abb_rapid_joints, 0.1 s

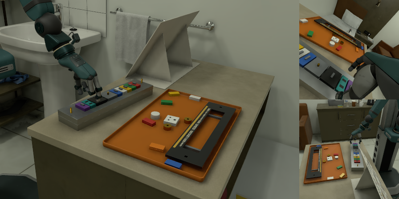R joints 85 14 135 -6 16, 120 -450 77, 17 -2 -99, -14 -99 -1, 42, tips 15 8 124, 15 86 124, 6 44 74. Torso joints 559. Base. Camera -537 -1017 475, 80 43 -43, 50 -87 6
MoveAbsJ [85.5,13.7,134.8,-6.1,15.9], vmax, fine, tool0;
g_MoveTo 42.1;
Set_thumb [14.7,7.7,123.7];
Set_index [15.2,85.6,124.4];
Set_middle [6.4,44.1,74.3];
Set_torso [558.9];
Set_base [0.0,0.0,0.0];

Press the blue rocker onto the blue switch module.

MoveAbsJ [85.8,13.3,132.4,-3.3,14.8], vmax, fine, tool0;
g_MoveTo 36.4;
Set_thumb [14.8,11.2,123.9];
Set_index [14.6,81.2,125.0];
